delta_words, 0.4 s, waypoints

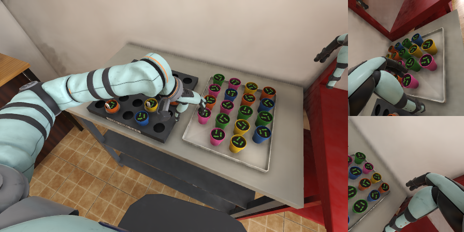R 358 262 317, 0 100 0, 26 0 97, 81, tips 13 -10 103, 18 89 104, 3 89 105. L 40 409 296, 0 100 0, -94 0 -34, 68, tips 12 1 104, 18 -80 105, 3 -80 105. Base. Head 15 50. Camera 550, -2 81 58, 100 2 0

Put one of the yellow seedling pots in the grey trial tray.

R right 1 tipaway 0 L right 151 down 19 near 47 tipaway 0 open 1i500500500m500500500 B500500500
